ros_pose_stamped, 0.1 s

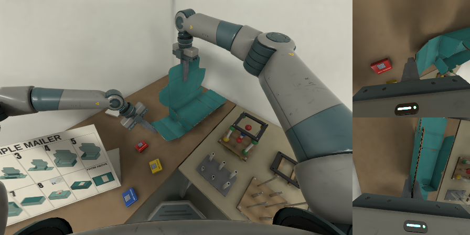R 750 -68 221, -4 -2 -100, -76 -65 4, 2. L 526 107 47, -3 -51 -86, 66 -66 37, 0. Base. Head -2 50. Camera 134 -2 625, 64 -2 -77, -4 -100 0
right_pose: {position: {x: 0.7501, y: -0.0681, z: 0.2206}, orientation: {x: 0.908, y: -0.418, z: -0.014, w: 0.018}}
right_gripper: {position: 0.0025}
left_pose: {position: {x: 0.5262, y: 0.1067, z: 0.0474}, orientation: {x: 0.904, y: 0.337, z: -0.104, w: 0.242}}
left_gripper: {position: 0.0000}
base: {forward: 0.0000, left: 0.0000, turn_left: 0.000}
head: {pan: -0.036, tilt: 0.872}

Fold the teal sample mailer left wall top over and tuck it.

right_pose: {position: {x: 0.7459, y: -0.0636, z: 0.2116}, orientation: {x: 0.908, y: -0.418, z: -0.015, w: 0.021}}
right_gripper: {position: 0.0001}
left_pose: {position: {x: 0.5357, y: 0.0982, z: 0.0634}, orientation: {x: 0.900, y: 0.337, z: -0.067, w: 0.270}}
left_gripper: {position: 0.0140}
